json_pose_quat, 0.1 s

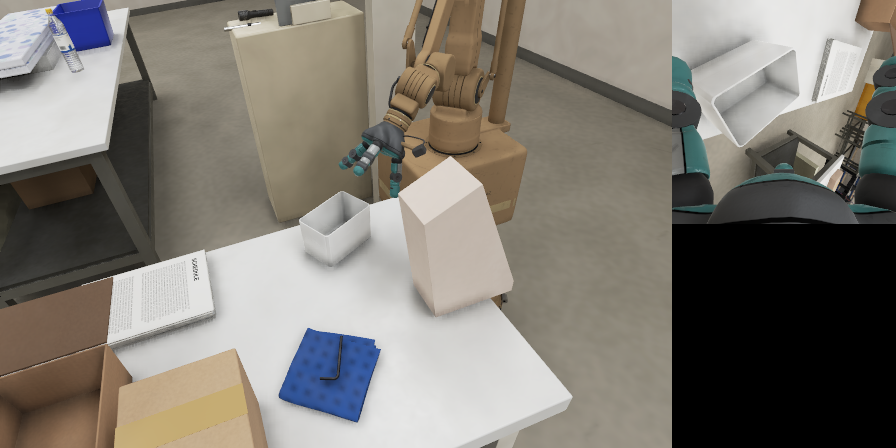R 290 -391 203, 28 -68 -67, -33 -73 60, 133, tips 0 -80 120, 70 40 120, -70 40 120. Camera 1043 -677 737, -74 20 -64, 33 94 -9
{"arm": {"position": [0.290, -0.391, 0.203], "rotation": [0.354, 0.909, -0.107, 0.194], "gripper": 0.133, "thumb": [0.000, -0.080, 0.120], "index": [0.070, 0.040, 0.120], "middle": [-0.070, 0.040, 0.120]}}

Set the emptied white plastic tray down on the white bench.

{"done": true}
